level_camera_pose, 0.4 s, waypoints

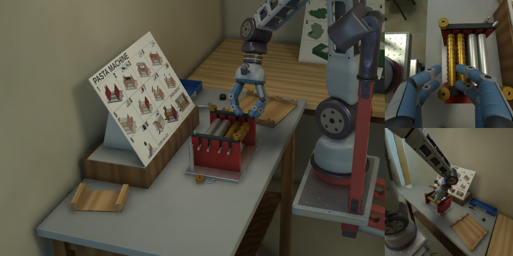R 129 830 1681, -16 89 -44, -94 0 35, 26, tips 18 -21 147, 18 21 147, -18 20 146, -18 -28 148. Base. Camera 976, -2 46 89, 100 5 0
R532708670484589456406500535026t500500500i500500500m500500500r500500500 B500500500

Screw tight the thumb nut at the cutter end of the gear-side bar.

R540708675483588456407500536026t500500499i500500499m500502501r500507499 B500500501
